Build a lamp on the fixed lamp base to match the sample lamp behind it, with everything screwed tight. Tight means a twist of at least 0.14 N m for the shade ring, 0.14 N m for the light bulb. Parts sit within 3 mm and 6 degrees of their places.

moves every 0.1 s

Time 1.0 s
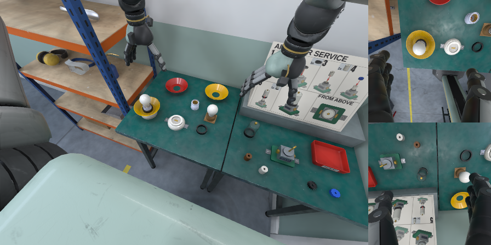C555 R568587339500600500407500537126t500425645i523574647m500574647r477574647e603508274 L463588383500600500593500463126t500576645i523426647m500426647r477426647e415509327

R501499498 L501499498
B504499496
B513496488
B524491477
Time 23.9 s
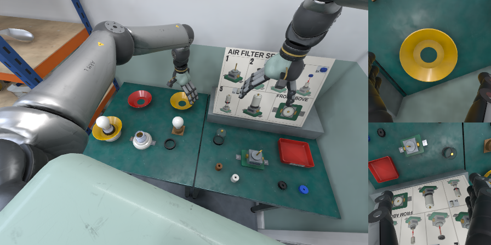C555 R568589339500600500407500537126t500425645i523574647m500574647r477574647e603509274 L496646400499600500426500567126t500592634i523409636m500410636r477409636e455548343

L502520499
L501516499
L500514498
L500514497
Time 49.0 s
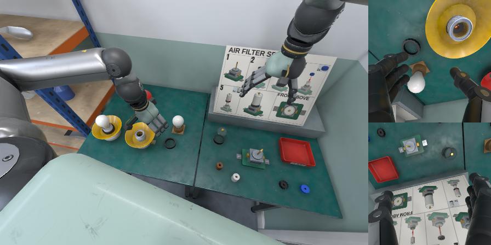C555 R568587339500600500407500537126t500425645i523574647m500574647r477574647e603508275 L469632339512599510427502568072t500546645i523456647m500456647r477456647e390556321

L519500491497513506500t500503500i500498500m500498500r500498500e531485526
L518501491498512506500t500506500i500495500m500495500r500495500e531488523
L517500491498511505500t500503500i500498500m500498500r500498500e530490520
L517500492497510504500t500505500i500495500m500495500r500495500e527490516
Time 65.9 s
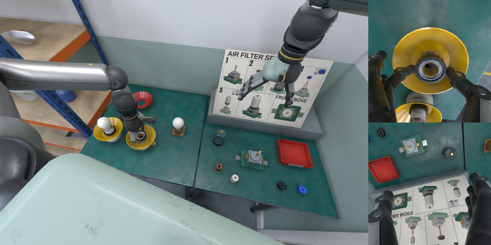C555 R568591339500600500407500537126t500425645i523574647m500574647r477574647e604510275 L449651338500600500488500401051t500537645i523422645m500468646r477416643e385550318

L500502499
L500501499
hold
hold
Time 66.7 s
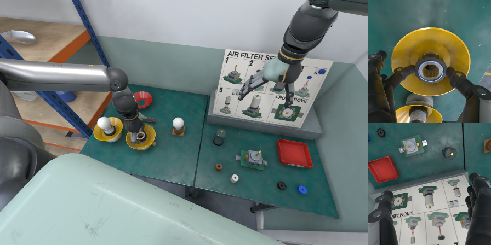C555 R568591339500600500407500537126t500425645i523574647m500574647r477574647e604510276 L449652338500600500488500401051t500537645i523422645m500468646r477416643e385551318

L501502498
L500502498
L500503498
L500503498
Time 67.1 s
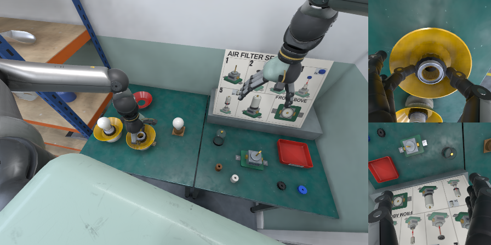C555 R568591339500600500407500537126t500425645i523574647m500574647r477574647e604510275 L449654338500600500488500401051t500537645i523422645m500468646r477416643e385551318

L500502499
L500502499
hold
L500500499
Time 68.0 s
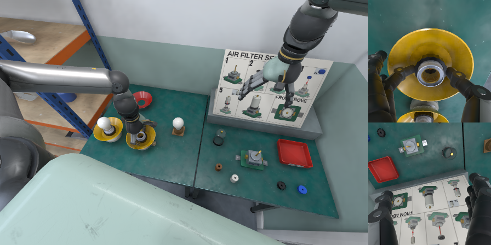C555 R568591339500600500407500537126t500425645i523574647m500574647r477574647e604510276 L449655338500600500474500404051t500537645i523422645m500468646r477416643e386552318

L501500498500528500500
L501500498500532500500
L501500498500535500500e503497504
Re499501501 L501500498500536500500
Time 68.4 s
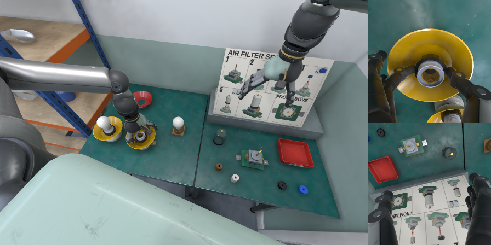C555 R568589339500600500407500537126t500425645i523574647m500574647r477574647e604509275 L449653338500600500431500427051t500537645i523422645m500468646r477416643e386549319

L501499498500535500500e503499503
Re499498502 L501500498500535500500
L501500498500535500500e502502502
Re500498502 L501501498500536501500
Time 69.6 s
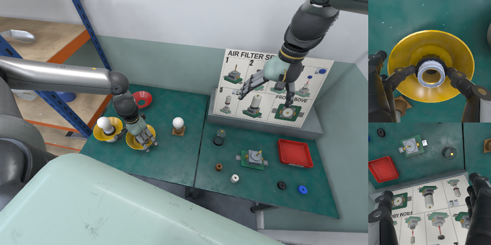C555 R568590339500600500407500537126t500425645i523574647m500574647r477574647e604510275 L449655337500600500430500572051t500538645i523422645m500469646r477416643e386549319

L500499497500535500500
L500499497500535500500
L500499498500535500500
L500499498500536500500
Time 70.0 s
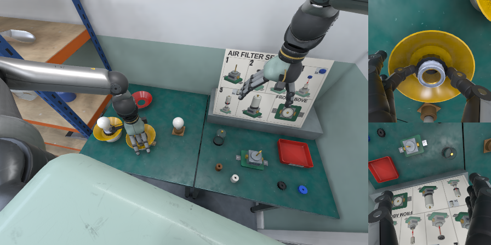C555 R568590339500600500407500537126t500425645i523574647m500574647r477574647e604510275 L449655337500600500476500597051t500538645i523422645m500469646r477416643e386549318

L500499498500535500500e503496503
L500499498500535500500
L500499498500536500500
L500499498500535500500
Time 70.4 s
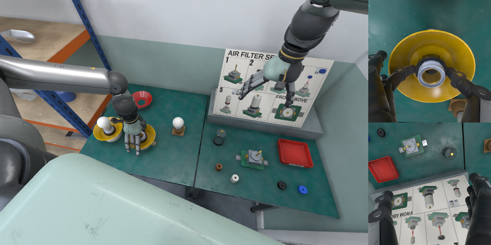C555 R568590339500600500407500537126t500425645i523574647m500574647r477574647e604510275 L448655337500600500530500595051t500538645i523422645m500469646r477416643e386548318

L500499498500535500500
L500500498500535500500
L500500498500535500500
L500499498500533500500e503496503
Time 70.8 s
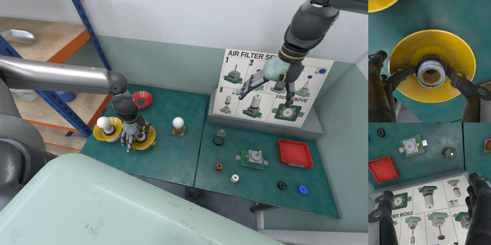C555 R568590339500600500407500537126t500425645i523574647m500574647r477574647e604510275 L448655337500600500574500567051t500538645i523422645m500469646r477416643e386549318

L500499498500530500500
L500499498500524500500
L500499498500517500500
L500499498500509500500
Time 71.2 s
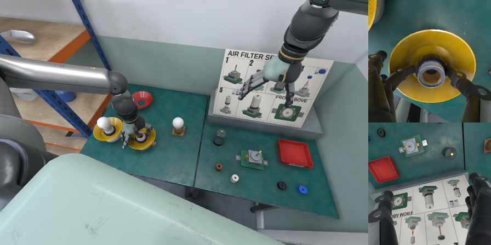C555 R568591339500600500407500537126t500425645i523574647m500574647r477574647e604510275 L448655338500600500592500540051t500538645i523422645m500469646r477416643e386548319

hold
hold
L501499498500500500500t500492500m500510498r500496498
L501498498t500497500m500503500r500499499
L501497498t500501500m500499500r500501500
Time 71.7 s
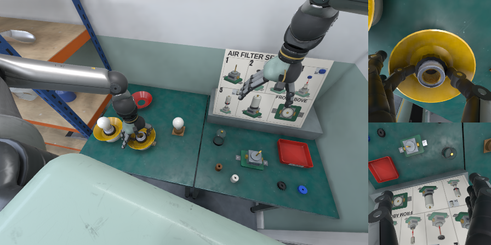C555 R568591339500600500407500537126t500425645i523574647m500574647r477574647e604510275 L448655338500600500592500539052t500538645i523422645m500469646r477415642e386548319

L501497498500498500500r500501501
L501498498500491500500t500501500
L501498498500481500500t500501500m500499500
L501498498500471500500t500503500i500495498m500496500r500498499
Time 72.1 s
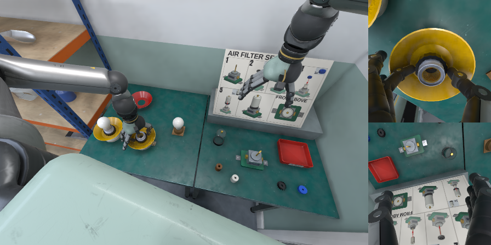C555 R568591339500600500407500537126t500425645i523574647m500574647r477574647e604510275 L448655337500600500585500552055t500540645i523422645m500467646r477416643e386548319

L501499499500463500500t500506500i500490495m500491500r500492495
L500499499500457500500t500506500i500484491r500488491e502500502
L500499498500453501500t500502500i500484490m500496500r500491494
L501499498500452500500t500499500i500487491r500489491
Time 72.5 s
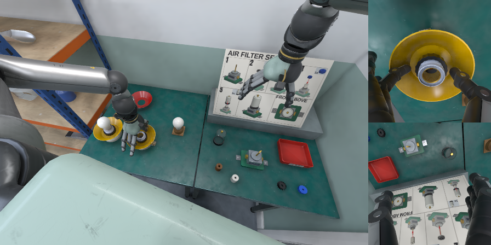C555 R568590339500600500407500537126t500425645i523574647m500574647r477574647e604510275 L448654337500600500538500592068t500545645i523407637m500459646r477408638e386548319

L502499498500452500500t500497500i500492494r500491493
L501499499500452500500i500494496
L501499499500452500500r500496497e503499503
L501499499500452501500
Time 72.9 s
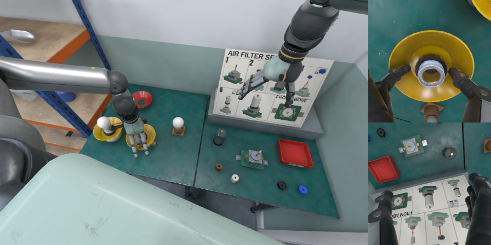C555 R568590339500600500407500537126t500425645i523574647m500574647r477574647e604510275 L448654337500600500466500594066t500543645i523398630m500459646r477398630e386549318

L502498500500452501500
L501499500500452500500r500499499
L501499499501453500500r500498498
L501499499501453500500e502500502
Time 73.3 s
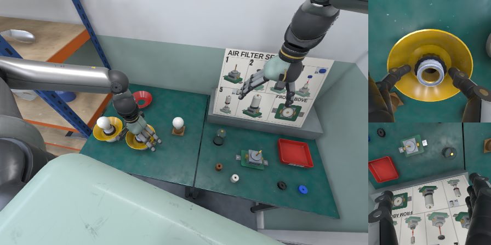C555 R568590339500600500407500537126t500425645i523574647m500574647r477574647e604510275 L449654337500600500412500548065t500542645i523398629m500459646r477399631e386550319

L500499500500452500500
L500499500500452500500
L500499499500453500500
L500499500500453500500
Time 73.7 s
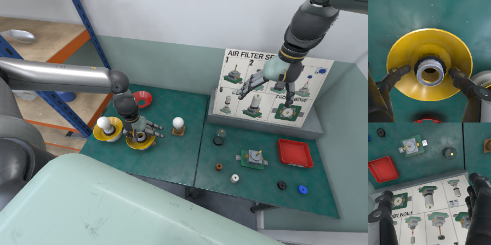C555 R568590339500600500407500537126t500425645i523574647m500574647r477574647e604510275 L449654338500600500403500477065t500542645i523398629m500459646r477399631e386550318

L500499500500452500500e502499501
L500499499500452500500
L501500499501453500500
L500501499501456500500
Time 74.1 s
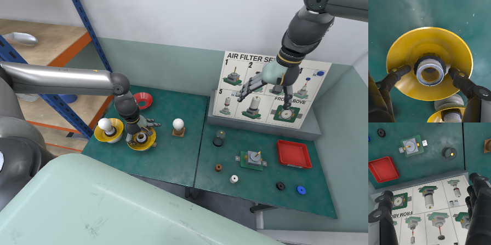C555 R568593339500600500407500537126t500425645i523574647m500574647r477574647e604512276 L449657338500600500443500418065t500542645i523398629m500459646r477399631e386553318

L500499499500459500500
L500499499500468500500
L500500499500477500500e501499502
L500500498500488500500
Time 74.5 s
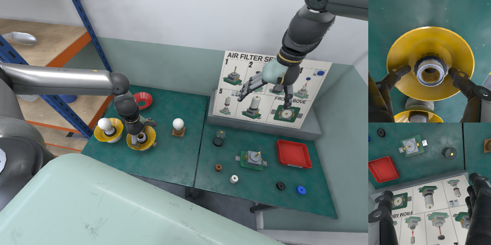C555 R568592339500600500407500537126t500425645i523574647m500574647r477574647e604511276 L448657338500600500490500401065t500542645i523398629m500459646r477399631e386553318

L501499499500496500500
hold
Lt500498500m500502500r500498498
Lt500499500
Lt500495500i500502502m500508500r500500499
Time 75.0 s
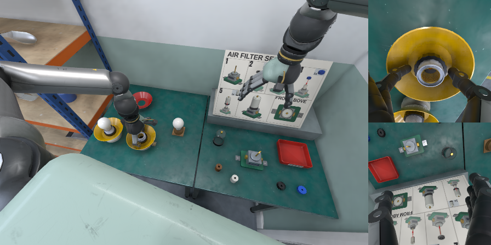C555 R568592339500600500407500537126t500425645i523574647m500574647r477574647e604511276 L448656338500600500493500400063t500542645i523398629m500461646r477399631e386553318

Lt500497500i500500499m500502500r500498498
Lt500497500i500501500m500504500r500498498
Lt500499500i500499499m500501500r500496496
Lt500496500m500504500
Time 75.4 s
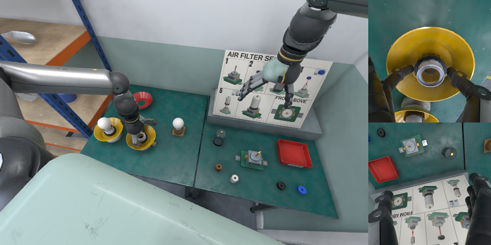C555 R568592339500600500407500537126t500425645i523574647m500574647r477574647e604511276 L448656338500600500493500400056t500539645i523401633m500465646r477401633e386553318

Lt500495500
Lt500499500m500501500
L500500499t500497499i500499499m500506499r500497497
Lt500493499i500502502m500511498r500501500
Lt500491498i500506505m500513497r500503503
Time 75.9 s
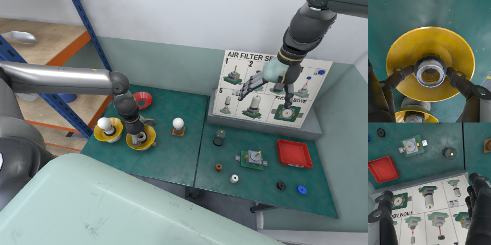C555 R568592339500600500407500537126t500425645i523574647m500574647r477574647e604511276 L448656338500600500493500400052t500537645i523400632m500467646r477403634e386553318

Li500508506m500512498r500505503
Lt500490499i500508506m500513498r500504503
Li500506504r500505503
Li500506504r500507504
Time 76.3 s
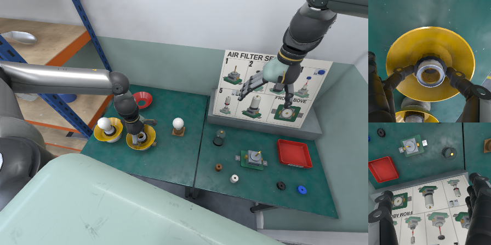C555 R568592339500600500407500537126t500425645i523574647m500574647r477574647e604511276 L448656338500600500493500400051t500536645i523409638m500468646r477409638e386553318

Li500505503m500514497r500505503
L501499499501501500500i500505503r500506503
L501499499501508500500i500504502r500506503
L501499499500516500500i500504502
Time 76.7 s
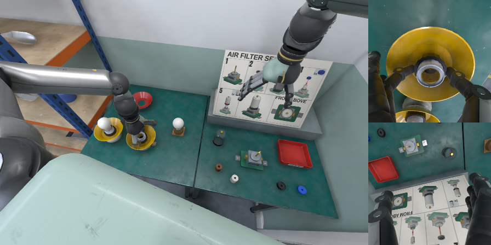C555 R568592339500600500407500537126t500425645i523574647m500574647r477574647e604511276 L448656338500600500488500401051t500536645i523415642m500468646r477417643e386553318

L501499499500525500500i500504502r500505502
L502499499500532500500
L502499499500536500500i500503502r500503501
L502499498500539500500e503497503
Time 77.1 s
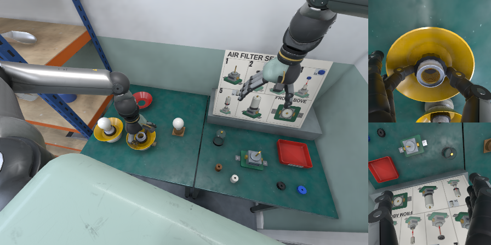C555 R568592339500600500407500537126t500425645i523574647m500574647r477574647e604511276 L449656338500600500446500416051t500537645i523418644m500468646r477422645e386553318

L501499498500541500500
L501500498500541500500i500500499
L501500498500541500500
L501500498500541500500e502497503
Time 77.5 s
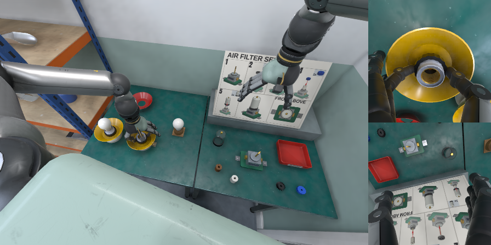C555 R568593339500600500407500537126t500425645i523574647m500574647r477574647e604511276 L449657338500600500407500464051t500537645i523420644m500468646r477422645e386553319

L501499498500541500500i500503501
L501499497500541500500
L501499497500541500500
L501499497500541500500
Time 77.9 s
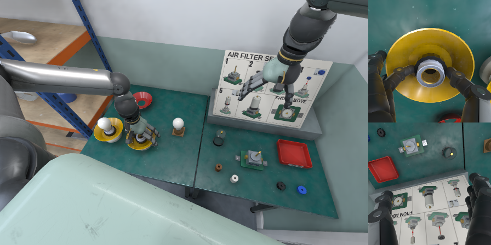C555 R568592339500600500407500537126t500425645i523574647m500574647r477574647e604511275 L449657338500600500403500526051t500537645i523422645m500468646r477422645e387551319

L500499497500541500500
L500499497500540500500e502497502
L500499497500541500500
L500499498500541500500
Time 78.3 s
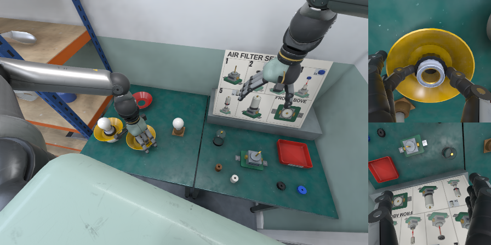C555 R568592339500600500407500537126t500425645i523574647m500574647r477574647e604511275 L449656337500600500437500578051t500537645i523423645m500468646r477422645e386551319

L500499498500541500500
L500499498500541500500
L499500498500541500500e502496502
L499499498500541500500
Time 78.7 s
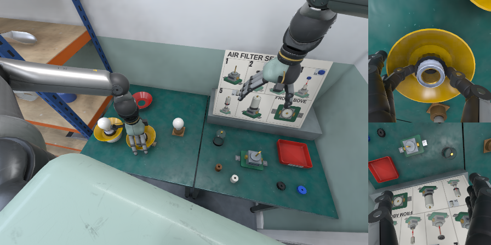C555 R568592339500600500407500537126t500425645i523574647m500574647r477574647e604511276 L449657337500600500494500600051t500537645i523423645m500468646r477422645e386550319

L499499498500541500500
L499500498500541500500
L499499499500540501500
L499499499500541501500
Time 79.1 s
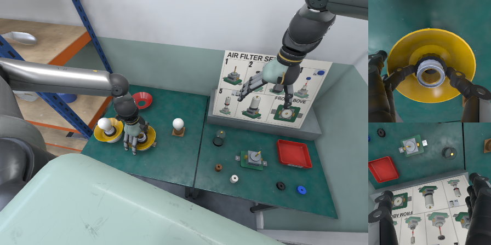C555 R568592339500600500407500537126t500425645i523574647m500574647r477574647e604511276 L448657337500600500554500584051t500537645i523423645m500468646r477422645e386550319

L500500499500538500500
L500500499500535500500
L500499499500528500500
L500499499500520500500
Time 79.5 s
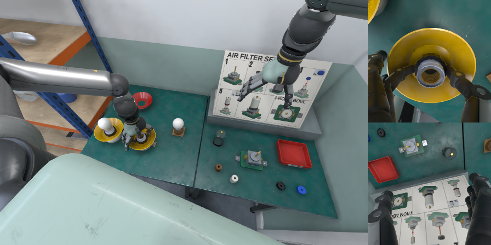C555 R568592339500600500407500537126t500425645i523574647m500574647r477574647e604511276 L448657337500600500588500547051t500537645i523423645m500468646r477422645e386550319

L500499499500511500500
hold
hold
Lt500493499m500510499
L500497499t500498500m500503500
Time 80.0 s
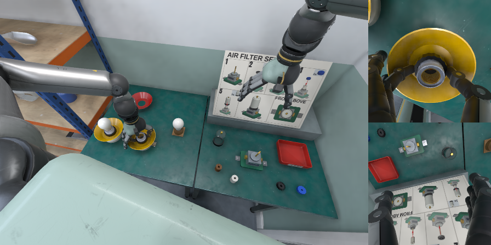C555 R568592339500600500407500537126t500425645i523574647m500574647r477574647e604511276 L448657337500600500593500538051t500537645i523423645m500468646r477422645e386550319

L500496499t500501500m500499500
L500496499500498500500
L501496498501490500500
L501498498501480500500t500501500m500499500
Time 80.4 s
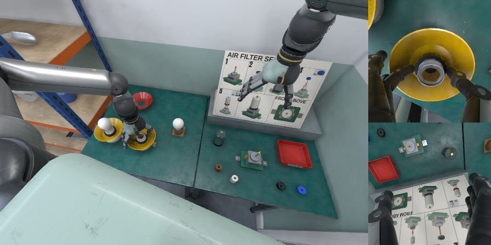C555 R568592339500600500407500537126t500425645i523574647m500574647r477574647e604511276 L448656337500600500590500544055t500539645i523423645m500466647r477422645e386550318

L501499498500469500500t500503500m500497500
L501499499500459500500t500506500i500492496m500493500r500492496
L501499499500453500500i500486492m500493500r500486493
L501499499500449500500t500502500i500486492m500496500r500486492
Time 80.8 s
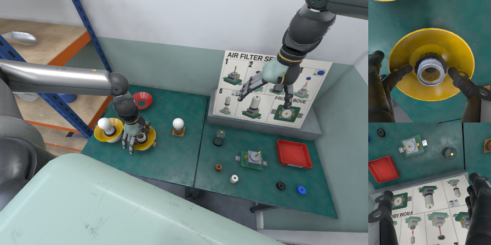C555 R568592339500600500407500537126t500425645i523574647m500574647r477574647e604511276 L448656337500600500551500586064t500543645i523416642m500461647r477415642e386551318

L501499498500447500500i500487492r500487491
L502499498500447500500t500499500i500491494r500488491
L502499499500448500500i500492494
L501499499500448500500i500493495r500494496
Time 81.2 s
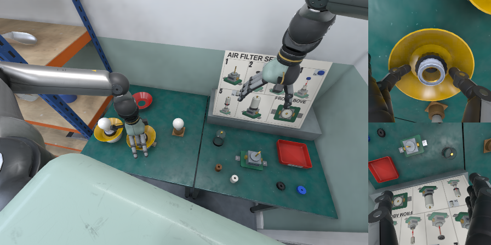C555 R568592339500600500407500537126t500425645i523574647m500574647r477574647e604511276 L449656337500600500473500596066t500543645i523403633m500460647r477400631e386553318

L501499499500447500500
L501499499500447500500
L501499500500448500500
L501499499500448500500r500498498
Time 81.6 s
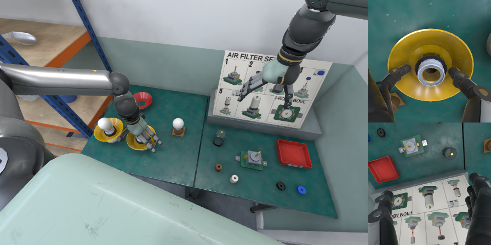C555 R568592339500600500407500537126t500425645i523574647m500574647r477574647e604511276 L449656337500600500412500548066t500543645i523398629m500460647r477399631e385554318

L501499500500447500500
L500499500500447500500
L500499500500447500500
L500499499500447500500
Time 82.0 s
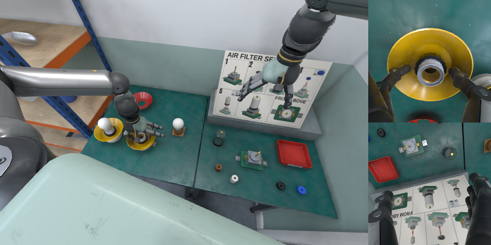C555 R568592339500600500407500537126t500425645i523574647m500574647r477574647e604511276 L449656338500600500405500469066t500543645i523398629m500460647r477399631e385556317

L500499499500448500500
L500499500500448500500
L500500500500451500500
L500500500501455500500
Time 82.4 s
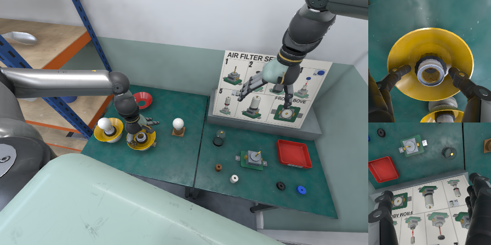C555 R568592339500600500407500537126t500425645i523574647m500574647r477574647e604511276 L449656338500600500454500411066t500543645i523398629m500460647r477399631e385557317

L500501499500464500500
L500501499500474500500
L500501499500486500500
hold
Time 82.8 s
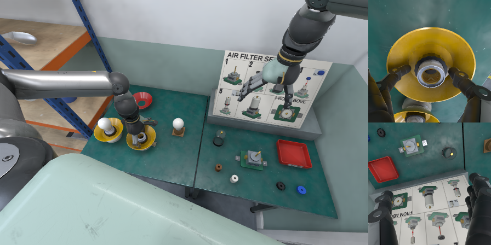C555 R568592339500600500407500537126t500425645i523574647m500574647r477574647e604511276 L449657339500600500493500400065t500543645i523398629m500460647r477399631e385558316

hold
Lt500499500m500502500r500498498
L501499498
Lt500496499i500502501m500507499r500500499
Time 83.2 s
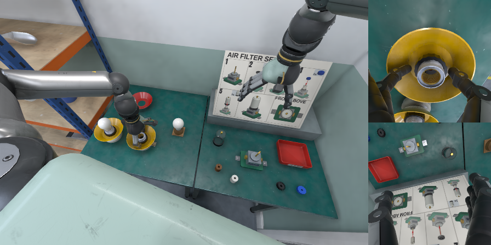C555 R568592339500600500407500537126t500425645i523574647m500574647r477574647e604511276 L449657338500600500493500400063t500542645i523398630m500461647r477400631e385558316

Lt500492499i500505504m500512499r500503502
Lt500490499i500506505m500514498r500505504
Lt500500501i500497498m500496500r500493494
Lm500494501
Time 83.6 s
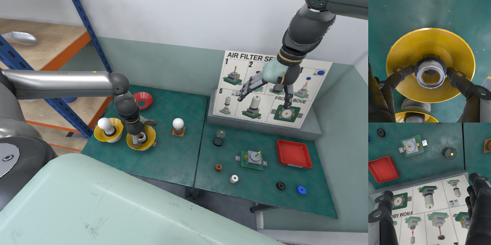C555 R568592339500600500407500537126t500425645i523574647m500574647r477574647e604511276 L449657338500600500493500400055t500538645i523400631m500466646r477402634e385558316

Lt500502500m500493501r500492493
Lt500500499m500501501
Lt500498500m500503500
Lt500494499i500502501m500509498r500503502
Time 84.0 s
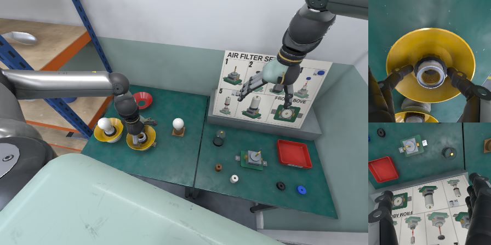C555 R568592339500600500407500537126t500425645i523574647m500574647r477574647e604511276 L449657338500600500493500400056t500539645i523398629m500465647r477397629e385558316

Lt500497500i500500499m500502500r500501500
Lt500499500i500499499m500501500r500499500
L500499499t500496499i500498498m500506499r500499500
Lt500492499i500501500m500511498r500503503
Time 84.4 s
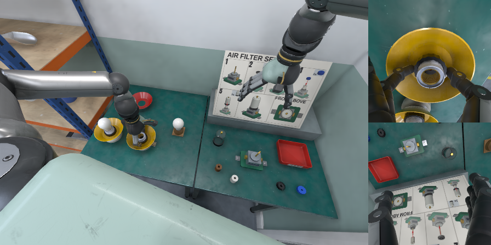C555 R568592339500600500407500537126t500425645i523574647m500574647r477574647e604511276 L449657338500600500493500400053t500538645i523401632m500467646r477398629e385558316

Lt500491499i500505504m500513498r500506505
Li500506504m500512498r500506505
Lt500490499i500504503m500513498r500506505
Li500502502r500506505
